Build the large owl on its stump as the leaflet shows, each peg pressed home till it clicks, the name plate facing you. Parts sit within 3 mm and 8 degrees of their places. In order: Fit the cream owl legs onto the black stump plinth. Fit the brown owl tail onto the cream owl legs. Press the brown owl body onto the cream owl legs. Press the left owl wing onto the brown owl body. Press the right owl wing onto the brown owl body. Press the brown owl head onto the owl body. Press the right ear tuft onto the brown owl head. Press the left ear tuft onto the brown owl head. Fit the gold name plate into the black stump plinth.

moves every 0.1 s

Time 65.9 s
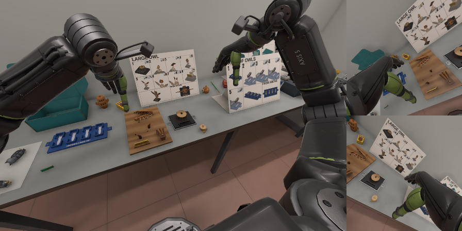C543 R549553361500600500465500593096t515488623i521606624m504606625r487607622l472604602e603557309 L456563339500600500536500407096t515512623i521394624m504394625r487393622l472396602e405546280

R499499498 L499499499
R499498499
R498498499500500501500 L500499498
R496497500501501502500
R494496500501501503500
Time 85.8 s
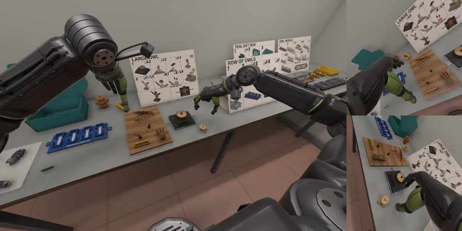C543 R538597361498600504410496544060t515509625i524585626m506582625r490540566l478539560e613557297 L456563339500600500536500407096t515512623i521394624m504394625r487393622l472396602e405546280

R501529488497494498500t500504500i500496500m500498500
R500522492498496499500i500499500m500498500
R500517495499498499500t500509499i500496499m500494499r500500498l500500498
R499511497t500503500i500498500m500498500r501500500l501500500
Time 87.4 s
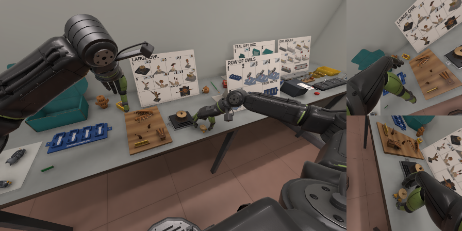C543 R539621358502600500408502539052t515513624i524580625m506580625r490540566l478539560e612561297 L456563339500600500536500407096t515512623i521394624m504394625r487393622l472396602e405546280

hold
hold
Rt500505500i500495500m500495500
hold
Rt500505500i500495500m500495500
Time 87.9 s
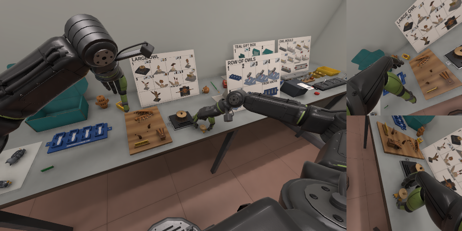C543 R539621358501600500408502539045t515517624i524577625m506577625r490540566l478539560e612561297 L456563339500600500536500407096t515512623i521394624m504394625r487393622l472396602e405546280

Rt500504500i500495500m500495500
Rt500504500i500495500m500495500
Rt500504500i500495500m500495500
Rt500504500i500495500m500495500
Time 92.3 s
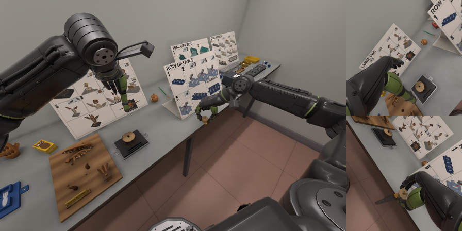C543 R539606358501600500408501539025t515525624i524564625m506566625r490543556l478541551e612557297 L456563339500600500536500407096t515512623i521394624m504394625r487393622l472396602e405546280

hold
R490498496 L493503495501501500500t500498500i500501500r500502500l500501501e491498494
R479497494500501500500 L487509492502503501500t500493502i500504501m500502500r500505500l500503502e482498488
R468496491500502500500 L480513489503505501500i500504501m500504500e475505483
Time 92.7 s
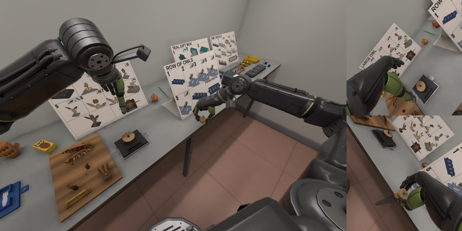C543 R534606357501600499408501540025t515525624i524564625m506566625r490543556l478541551e611558299 L453565338499600502534502406096t515509624i521396625m504394625r488396622l472397603e400545277

R460496489500503500500 L475516486504506501500t500486503i500508502m500508500r500506500l500505503
R454496488501503500500 L471520484505507501500t500497500i500505500m500505500l500503502
R451495488501503501500 L469522483506508501500t500499499i500505500m500505500r500505500l500503502
R450495488500503501500 L467523482506508501500t500502498i500502499m500505500r500505500l500504502
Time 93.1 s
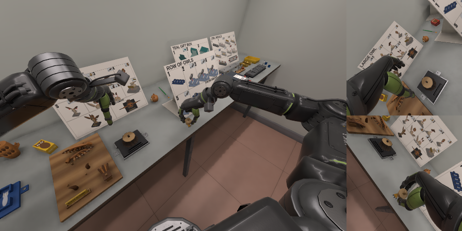C543 R515604353501600500410501544025t515525624i524564625m506566625r490543556l478541551e603559308 L441574332498600509524510403084t515502625i521404626m504401625r488402622l472402606e386553266

R451495488500504500500 L467523482505508501500t500499499i500504500m500505500r500505500l500504502
R451495488501504500500e465500526 L467523482505508501500t500496500i500505500m500505500r500505500
R451495487501503501500e464498524 L467523482506507501500t500494500i500505500m500505500r500505500l501504502
R451495487501503501500 L467523482506507501500t500494500i500505500m500505500r500505500l501504502
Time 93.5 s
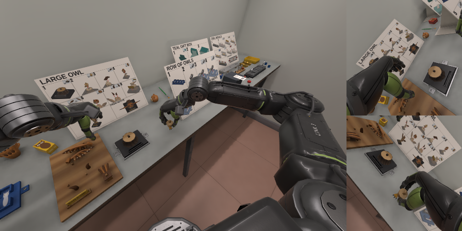C543 R493603348500600500413500549025t515525624i524564625m506566625r490543556l478541551e588560320 L427585325497598518512519403075t515499624i521409625m504408625r488408622l472406608e374563245

R451496487500503500500 L468523482506508500500t500490500i500505500m500510500r500505500l500509502
R452495488500503500500 L469521483505508500500t500495500i500505500m500505500r500505500l500505501
R452495488501503501500 L472520484505507500500t500495500i500505500m500505500r500505500l500503500
R453496488501503501500e452496512 L477516488504505500500t500496500i500505500m500505500r500505500l499498499
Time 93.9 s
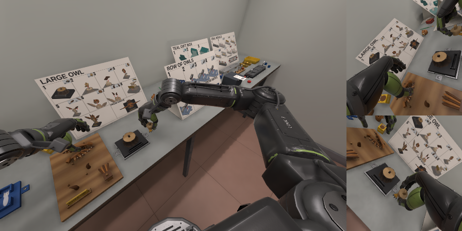C543 R472601344500600500415500553025t515525624i524564625m506566625r490543556l478541551e568561329 L413595318499596526501527404060t515491624i521415625m504415625r488415621l473417611e368566222

R455497488500503501500 L483512490503504500500t500496500i500505500r500505500l499497498
R461498490500503500500 L487509492503503500500t500496500i500504500m500504500r500504500l499497498
R468500491501503500500 L490507494502502500500t500495500i500503500m500501500r500503500l499502498
R478503494501502501500 L493505496501502499500t500498500m500502500r500502500l499496498
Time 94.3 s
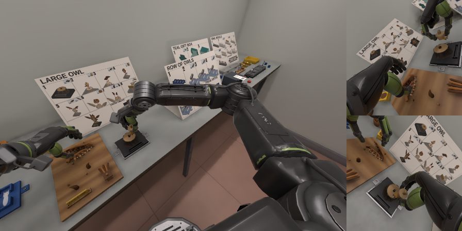C543 R454601340500600500418500557025t515525624i524564625m506566625r490543556l478541551e550559332 L407599315501595531496531405050t515486624i521421625m504420625r488420622l473417611e367565212

R486507496 L496503497t500494500i500504500m500502500l499502498
R494508498 L499501499501501500500t499500500i500501500m500501500l500500499
R500507499 Ll500503500
R502504499 L501499499t500502500
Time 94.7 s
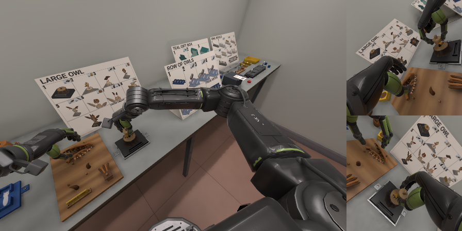C543 R449604339499600501418499557025t515525624i524564625m506566625r490543556l478541551e546562331 L405600315502595531494532405045t515483624i521423625m504422625r488421622l472419609e367565209

hold
hold
hold
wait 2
R502498501 L503498499
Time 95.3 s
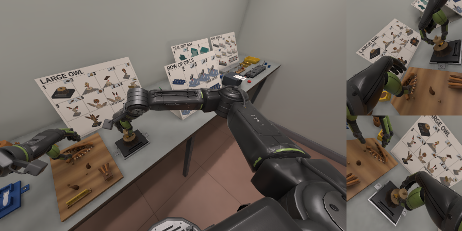C543 R449605339499600501418499557025t515525624i524564625m506566625r490543556l478541551e546562331 L405600315502595531494531405047t515484624i521422625m504422625r488421622l472419609e367565209

R503498501
L502498500
hold
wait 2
R501501499
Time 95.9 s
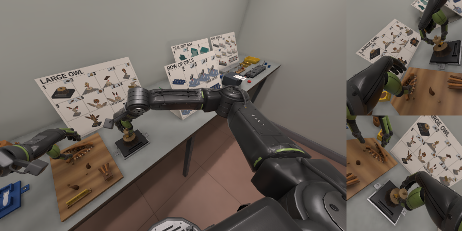C543 R450605339499600501418499557025t515525624i524564625m506566625r490543556l478541551e547562331 L406600315502595531494532405047t515484624i521422625m504422625r488421622l472419609e367565209

R501503499499499500500
R501504499
R501503500500499501500
R501502499
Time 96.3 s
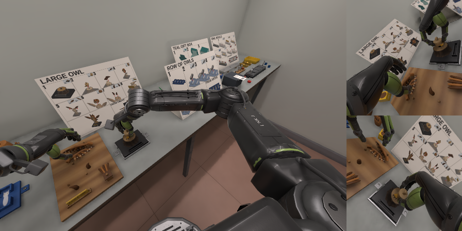C543 R450606339499600500417499556025t515525624i524564625m506566625r490543556l478541551e547563331 L406600315502595531494532405047t515484624i521422625m504422625r488421622l472419609e367565209

R501501499500500500500
R501502500t500510498i498494498m501495499
R501502500
R501502499
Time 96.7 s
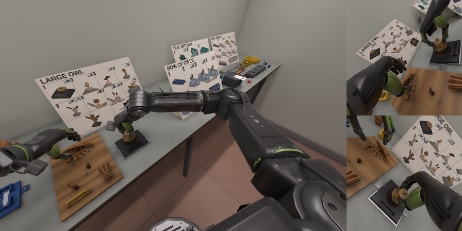C543 R450608339499600500417499556025t515525624i523564625m507566625r490543556l478541551e547564331 L406600315502595531494532405047t515484624i521422625m504422625r488421622l472419609e367565209

R501502499
R501502499
R501502499
R501502499
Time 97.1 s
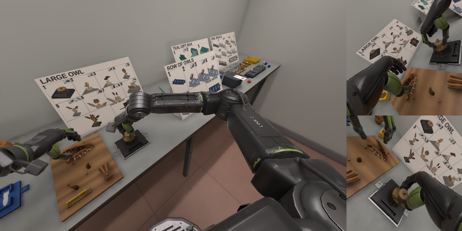C543 R450609339499600500417499556025t515525624i523564625m507566625r490543556l478541551e547565331 L406600315502595531494532405047t515484624i521422625m504422625r488421622l472419609e367565209

R501502500
R502502500
hold
Rt502511498i500495499
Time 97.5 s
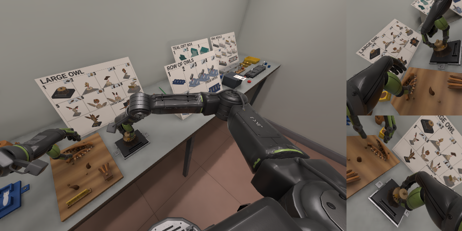C543 R450610339499600500417499556025t515525624i524564625m507566625r490543556l478541551e547565331 L406600315502595531494532405047t515484624i521422625m504422625r488421622l472419609e367565209

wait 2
Lt500501500i500499500
R501501499 Lt500505501i501494501m500497500r500503499
Lt500514501i501485501m500489501r500517492l502510499
Lt500521500i502481500m501480501r501533475l504528490
Lt500521498i502482499m502477500r502533457l506539469
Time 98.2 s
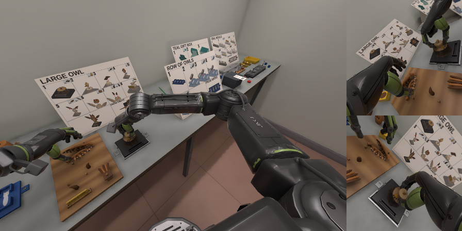C543 R450610339499600500417499556025t515525624i524564625m507566625r490543556l478541551e547565331 L406600315502595531494532405073t515497626i522408627m504411626r489440612l474433607e367565210

Lt500515498m502483499r501521458l504530457
Li501493498r501506475l502513464
Lr501500488l500500482
Li500497499l500499494
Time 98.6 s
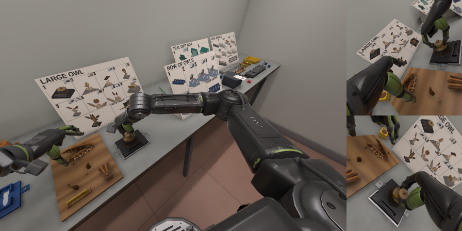C543 R450610339499600500417499556025t515525624i524564625m507566625r490543556l478541551e547565331 L406600315502595531494532405096t515512623i523398626m506394626r490460570l478462563e367565209

Ll500499497
Lr500500498l501500498
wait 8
Rt503511498m499494498
hold
hold
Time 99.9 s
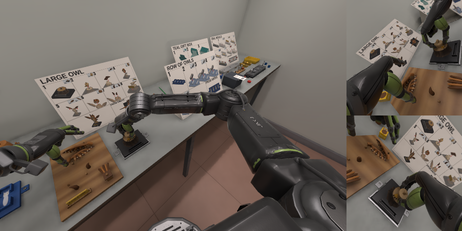C543 R450610339499600500417499556025t516525624i524564625m506565625r490543556l478541551e547565331 L406600315502595531494532405096t515512623i524394624m506394626r490460566l479461560e367565209

hold
R501499500
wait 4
Rt501505499i499498499m500497499 L506498497499503500500t500498501i500502501m500502500
Rt500499500i500499500m500499500 L511499494497507501500t500495502i500505501m500505500
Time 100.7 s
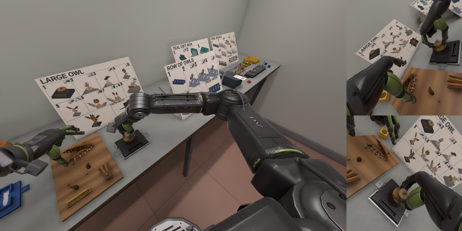C543 R450609339499600500417499556025t516525624i524564625m506565625r490543556l478541551e547565331 L406600314503595531493531405096t515512623i524395624m506394625r490460566l479461560e367565209

Rt500498500i500502500m500502500 L516499492496510501500
R501498499t500499500i500501500m500501500 L520499491495513501500t500493501i500505500m500504500
R502490500t500498500i500503500m500503500 L522499489494515501500i500505500m500504500
R505481504501500502500t500499500i500501500m500501500 L523499488494516501500t500495500i500505500m500510500
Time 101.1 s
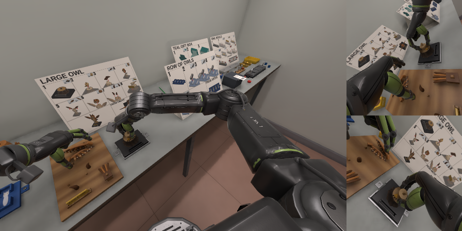C543 R450608339499600500417499556029t515522624i524566625m506568626r490543556l478541551e547564331 L414600310506597523474523406088t515504625i523402625m506400625r490460566l479461560e367564211

R513479517503499505500t500489500i500513500m500513500r500500503l500499503 L524499487494516502500t500497500i500505500m500505500
R522484531505497507500t500496500i500508500m500507500r500499504 L525500488494516502500t500491500i500505500m500509500
R527490540506497509500t500487500i500516500m500515500r500498507l501498506 L526500489494516502500t500492500i500505500m500505500
R529496543506497510500t500498500i500504500m500503500l501499504 L525500488494516503500t500492500i500510500m500510500
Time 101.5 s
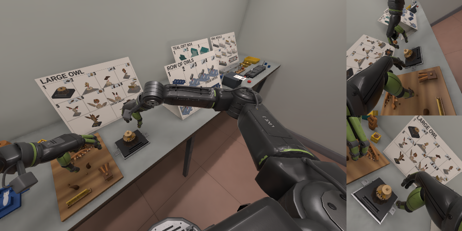C543 R457601352489599507416487553048t515515625i524577625m506578626r490541560l478540554e559564331 L425601304507599512451514414072t515496625i523409625m506410625r490460566l479461560e367564216

R526498539506497510500t500489500i500513500m500512500r500500504l500500502 L524499488494516503500t500497500i500505500m500505500
R522498532505498508500t500497500i500504500m500503500r500500502l500500502e525503494 L523500488495516503500t500492500i500505500m500505500
R517498525504498506500t500491500i500510500m500510500r500500502e519500495 L521502489496514503500t500498500i500505500m500505500
R513499518503499505500i500505500m500505500 L517504491496511503500t500498500m500505500
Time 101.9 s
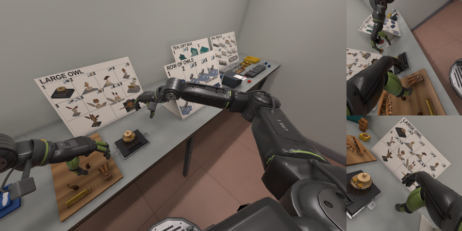C543 R467600367477596514416473548066t515507625i524587626m507587626r490541565l478539558e571565327 L434601299504600503432505427058t515489625i523416625m506417626r490460566l479461560e368565223

R509499511502499504500t500494500i500506500m500506500r500500501l500500502 L512507494497508502500t500497500i500505500m500505500
R506499508 L509509495498505502500t500497500
R503499504501500501500 L505509497t500497500
Rl501500500 L502508498500501500500t500500499
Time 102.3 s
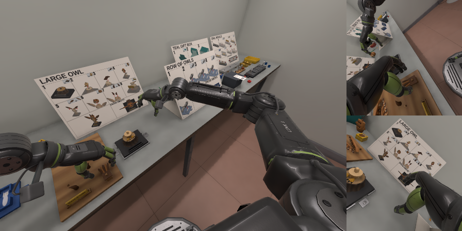C543 R469601371474595515417469546077t515501625i524593626m507593626r490541565l478539559e573566326 L438605297501600500426500433051t515487625i523421625m506422626r490460566l479461560e369567227

L500504499t500495499i500504500m500503499r500500499l500500499
Lt500498500i500501500m500501500r500500499l500500499
Lm500499500r500500501l500500501
Lr500500501l500500501
Li500499500
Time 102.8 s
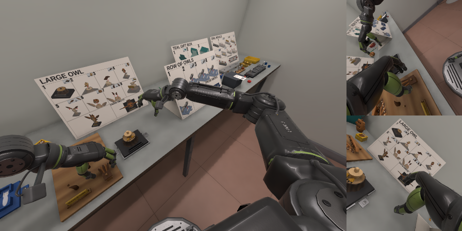C543 R469601371473595516417469546077t515501625i524593626m507593626r490541565l479539559e574566326 L438606297501600500425501433047t515485625i523423625m506422625r490460566l479461560e369567227

hold
R500499499 L500500499
R499499498
L500499499
hold
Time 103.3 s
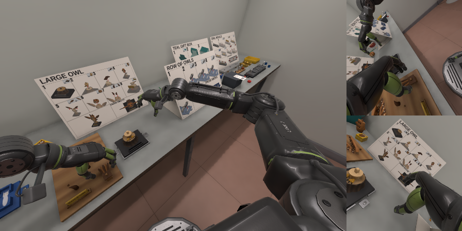C543 R469601370473595516417469546077t515501625i524593626m507593626r490541565l479539559e573566327 L438607297501600500426501433048t515485625i523422625m506422625r490460566l479461560e369567227

hold
hold
L501507499
L501515500500500501500
L501516500
